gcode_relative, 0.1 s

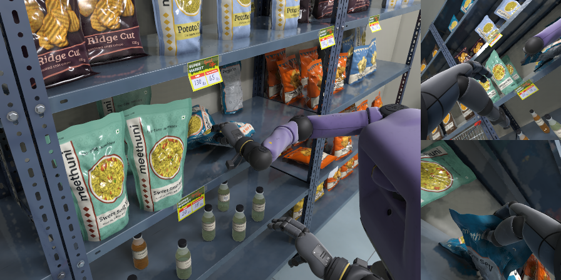R 715 -220 1035, 51 -71 -48, 27 -40 88, 0, tips 19 35 105, 26 46 109, 7 46 109. L 565 219 974, 63 -56 -53, -42 33 -85, 83, tips 17 11 104, 26 -92 107, 7 -92 107. Camera 732 795 1547, 0 -89 -46, -100 0 -1

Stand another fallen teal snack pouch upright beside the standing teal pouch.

T1 G91 G1 X-3.1 Y-7.4 Z13.5 A0.0 B0.0 C0.3 S0.0
